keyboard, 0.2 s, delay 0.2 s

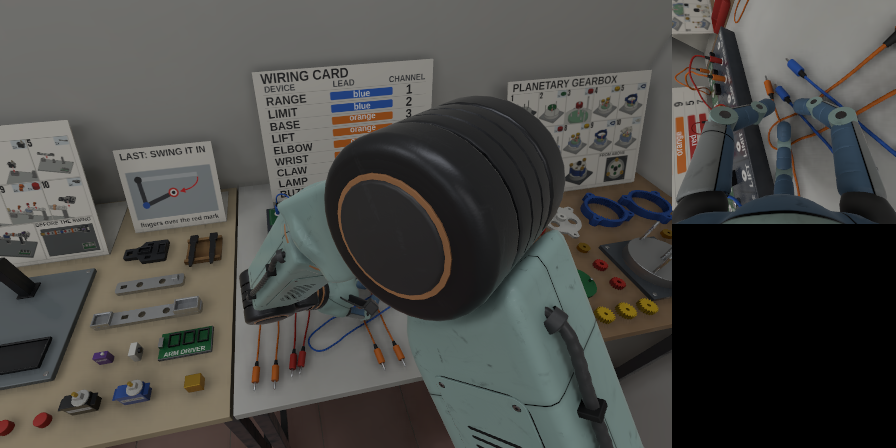R 70 560 364, 68 60 43, -51 80 -30, 25, tips 0 -20 147, 18 11 147, -18 10 147. Base. Camera 598, 0 72 70, 100 0 0

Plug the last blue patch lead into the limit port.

> d11 f8 w7 l1 x4 thumb 0 -1 1 index 1 1 1 middle -2 1 1
